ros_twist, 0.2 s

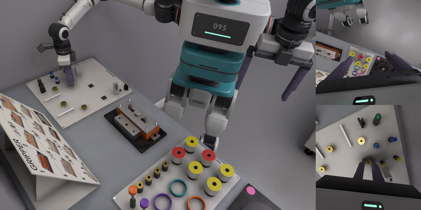R 288 -614 873, 0 0 -100, -86 -51 0, 23. L 407 167 1174, 0 0 -100, 0 100 0, 128. Base. Camera 1012 -13 1613, -69 -15 -71, -29 95 8

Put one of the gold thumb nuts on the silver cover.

right_twist: {linear: {x: 0.001, y: 0.002, z: 0.103}, angular: {x: 0.00, y: 0.00, z: 0.00}}
right_gripper: {position: 0.000}
left_twist: {linear: {x: 0.000, y: 0.000, z: 0.000}, angular: {x: 0.00, y: 0.00, z: 0.00}}
left_gripper: {position: 0.128}
cmd_vel: {linear: {x: 0.000, y: 0.000}, angular: {z: 0.00}}
